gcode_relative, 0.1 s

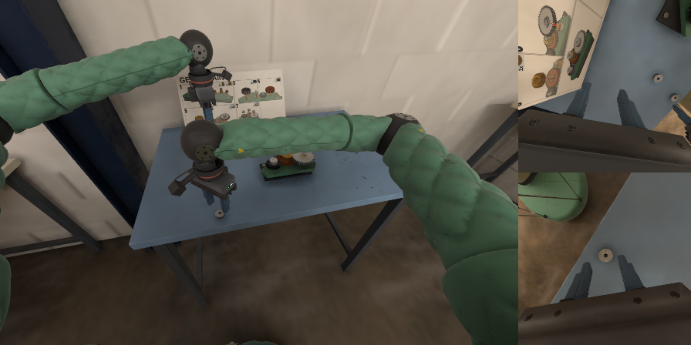R 472 134 57, 0 0 -100, 47 88 0, 44. L 737 200 170, 0 1 -100, -91 -42 0, 44. Camera 147 7 484, 73 3 -68, 4 -100 0

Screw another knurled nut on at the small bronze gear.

T1 G91 G1 X-0.1 Y1.0 Z-4.0
